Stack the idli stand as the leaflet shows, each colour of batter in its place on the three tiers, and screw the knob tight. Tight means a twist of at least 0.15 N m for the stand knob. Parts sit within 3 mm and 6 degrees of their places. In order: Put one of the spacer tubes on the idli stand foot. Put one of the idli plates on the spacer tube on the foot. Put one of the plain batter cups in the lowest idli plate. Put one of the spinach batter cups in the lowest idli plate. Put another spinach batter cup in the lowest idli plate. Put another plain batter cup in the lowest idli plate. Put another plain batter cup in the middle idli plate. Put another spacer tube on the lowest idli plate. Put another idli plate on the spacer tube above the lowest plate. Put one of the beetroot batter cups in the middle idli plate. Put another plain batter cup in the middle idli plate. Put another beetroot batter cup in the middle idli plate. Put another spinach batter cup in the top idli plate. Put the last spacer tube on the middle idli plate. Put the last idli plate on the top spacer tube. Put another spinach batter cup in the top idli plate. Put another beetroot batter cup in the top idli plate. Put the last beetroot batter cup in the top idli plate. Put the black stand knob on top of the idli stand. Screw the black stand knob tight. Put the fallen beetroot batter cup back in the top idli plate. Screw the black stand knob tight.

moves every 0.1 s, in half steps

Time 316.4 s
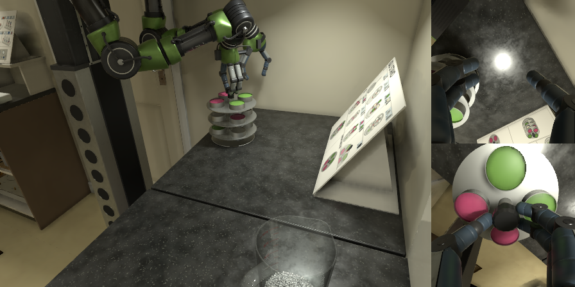C529 R506576487500600500541500409027t500480645i512524646m488523646e431537453 L532577528500600500594500533060t500539645i512462646m488462647e436541550

R498504500500546500500
R496502501500548500500t500511496i500492498m500489497
R496502499500550500500
R496500499502548500500
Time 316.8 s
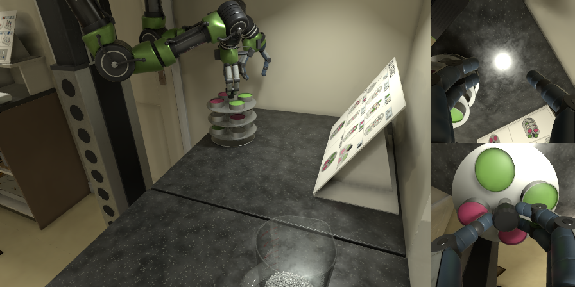C529 R507576487500600500515500401026t500480644i512523646m488523646e428539452 L532576528500600500594500533060t500539645i512462646m488462647e436541550

R496500499502542500500
R496500499500530498500
hold
hold
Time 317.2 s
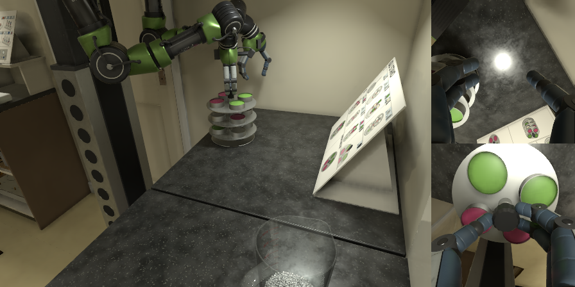C529 R507576487500600500499500400025t500480644i512523646m488523646e424540451 L532577528500600500594500533060t500539645i512462646m488462647e437541550

hold
hold
R496502499500512500500
R496502499502526500500
R496502499502538500500
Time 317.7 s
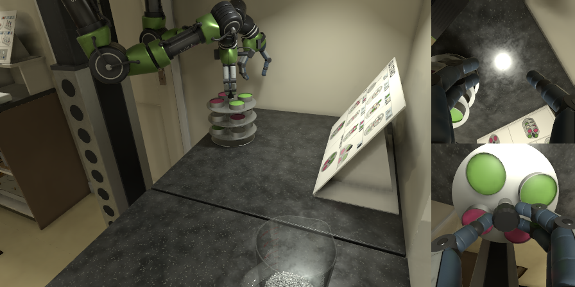C529 R507576487500600500493500400025t500480644i512523646m488523646e423540451 L532577528500600500594500533060t500539645i512462646m488462647e436541550

R495502497500544500500
R495502497500546500500
R496502499500548500500
R496502499500546500500
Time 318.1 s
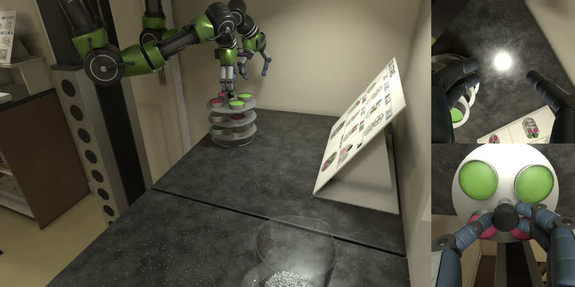C529 R507576487500600500468500405025t500480645i512523646m488522646e419541450 L532577528500600500594500533060t500539645i512462646m488462647e436541550

R496502499500542500500
R494502499500528500500
R494502499500516500500
hold
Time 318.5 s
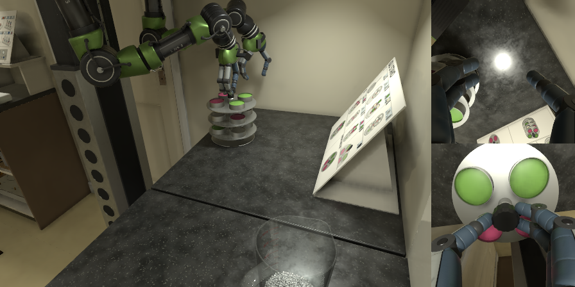C529 R507576487500600500451500413025t500480645i512523646m488522646e417541450 L532577528500600500594500533060t500539645i512462646m488462647e436541550

hold
hold
R494502501500512500500
R494502501500526500500
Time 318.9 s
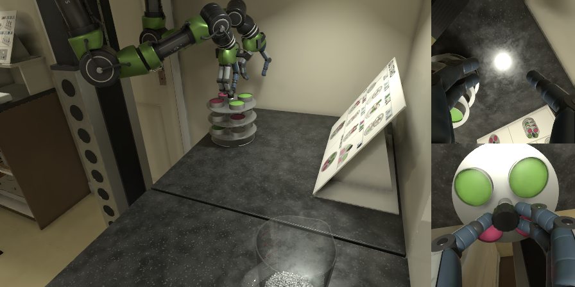C529 R507576487500600500449500414025t500480645i512523646m488522646e417541450 L532577528500600500594500533060t500539645i512462646m488462647e436541550

R494500501500538500500
R494500499500544500500
R494500499502546500500
R494500499502548500500
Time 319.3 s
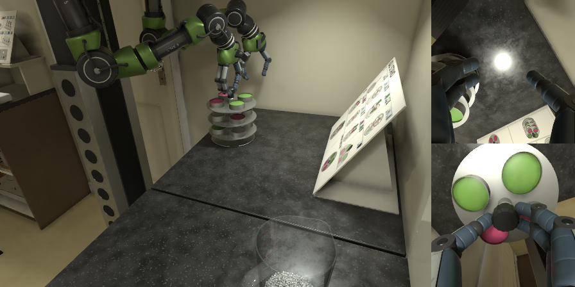C529 R507576487500600500431500428025t500480645i512523646m488522646e414542450 L532577528500600500594500533060t500539645i512462646m488462647e436541550

R494500499500546500500
R494500501500542500500
R494500501500528500500
R494500501500516500500
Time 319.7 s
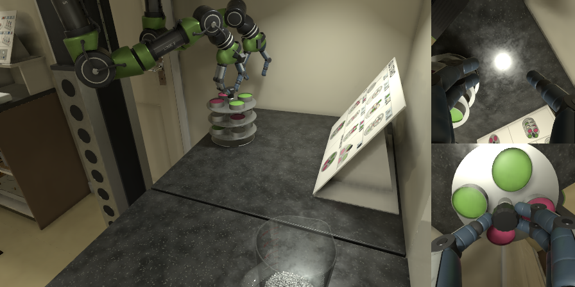C529 R507576487500600500416501446026t500480645i512523646m488522646e413542450 L532577528500600500594500533060t500539645i512462646m488462647e436541550

hold
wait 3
Rt500505498i500496499m500495499
Rt500501500i500499500m500499500
Rt500499500i500502500m500502500
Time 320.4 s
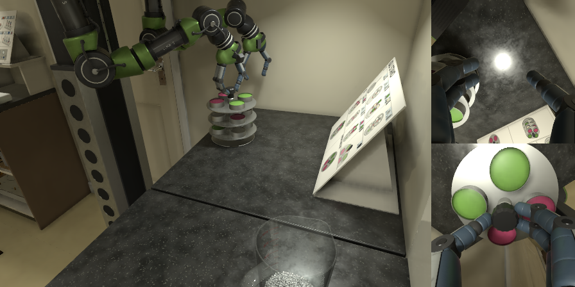C529 R507576487500600500414500448027t500478645i512523646m488522646e413542450 L532576528500600500594500533060t500539645i512462646m488462647e436541550

Rt500498500i500503500m500503500
Rt500497500i500504500m500504500
Rt500494500i500505500m500505500
Rt500493500i500503500
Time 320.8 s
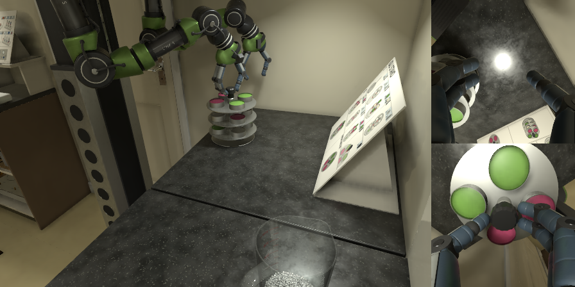C529 R507576487500600500414500448037t500474645i512527646m488527646e413542450 L532576528500600500594500533060t500539645i512462646m488462647e436541550

Rt500495500i500502500
hold
Rm500501500
R496500501500486500500
R496498501500464500500
